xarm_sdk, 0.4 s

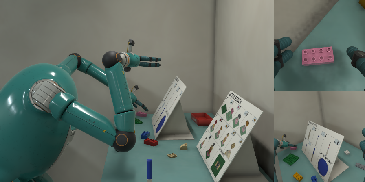R 457 -59 411, 58 81 -7, 80 -58 -12, 126, tips 0 -75 146, 12 74 147, -12 74 147. L 507 590 61, 62 45 -65, 50 -86 -12, 86, tips 0 53 146, 12 -51 147, -12 -51 147. Base. Camera 305 -1627 548, 8 98 -17, 100 -8 -1
right.set_servo_cartesian([456.7, -59.3, 411.4, -120.9, -82.1, -4.8])
right.set_gripper_position(850)
right.move_thumb(0.0, -74.9, 145.6)
right.move_index(11.5, 73.6, 146.7)
right.move_middle(-11.5, 73.6, 146.7)
left.set_servo_cartesian([506.8, 590.4, 60.7, -169.2, -48.8, 21.8])
left.set_gripper_position(581)
left.move_thumb(0.0, 52.5, 145.6)
left.move_index(11.5, -50.7, 147.0)
left.move_middle(-11.5, -50.7, 147.0)
base.move(0.0, 0.0, 0.0)

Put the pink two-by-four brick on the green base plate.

right.set_servo_cartesian([456.8, -59.3, 411.2, -120.9, -82.1, -4.8])
left.set_servo_cartesian([508.0, 599.2, 36.1, -169.2, -48.8, 22.3])
left.set_gripper_position(583)
left.move_thumb(0.0, 52.6, 145.5)
left.move_index(11.5, -51.1, 147.0)
left.move_middle(-11.5, -51.1, 147.0)
